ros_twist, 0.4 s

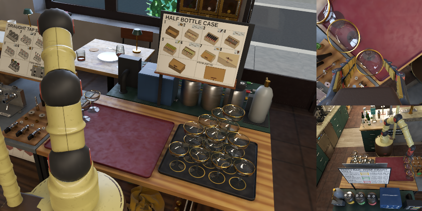R 534 276 119, 0 0 -100, -71 -70 0, 89. Camera -522 -349 944, 83 14 -54, 21 -98 7

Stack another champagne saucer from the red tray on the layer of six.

twist: {linear: {x: -0.027, y: -0.069, z: 0.074}, angular: {x: 0.00, y: 0.00, z: 0.08}}
gripper: {position: 0.083}
